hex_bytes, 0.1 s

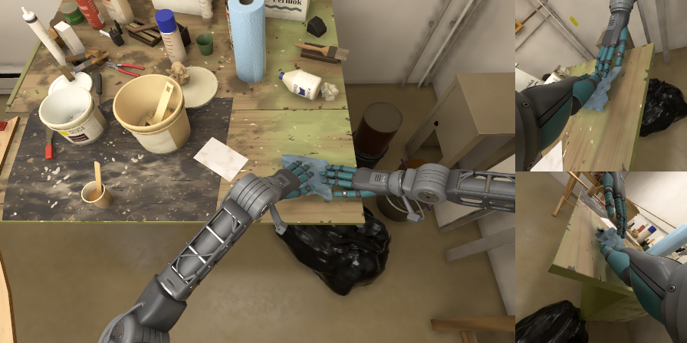R 247 820 346, -15 98 16, -92 -19 35, 30, tips 55 104 74, 27 144 97, 5 154 101, -17 145 97. L 42 761 311, -7 100 7, -70 0 -71, 30, tips 56 -104 74, 27 -143 97, 5 -153 102, -17 -145 98. Base. Camera 1587, -3 89 46, 100 4 0

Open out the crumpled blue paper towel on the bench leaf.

800800800800800800D7F80080080080080080080080080080080080080B809871800800800B1A800800800800800800800800800800800800800800800
